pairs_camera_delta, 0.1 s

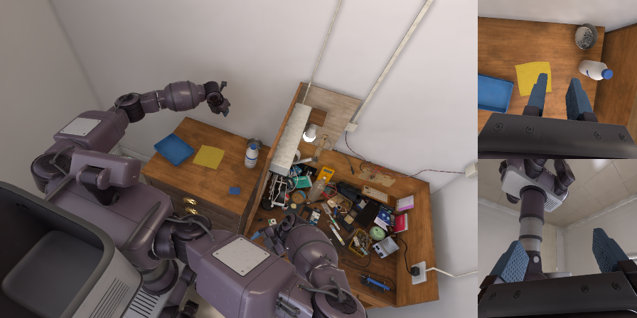R 88 333 890, -57 64 52, 46 77 -45, 94. L -81 -241 1229, 21 33 92, 86 39 -34, 30. Camera 2006, 8 -60 -80

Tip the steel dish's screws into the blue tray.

R: position x=+6 y=+58 z=+16 rotation rx=-3.6 ry=+3.9 rz=-0.1 | L: position x=+35 y=-5 z=+5 rotation rx=+2.1 ry=+1.7 rz=-0.4
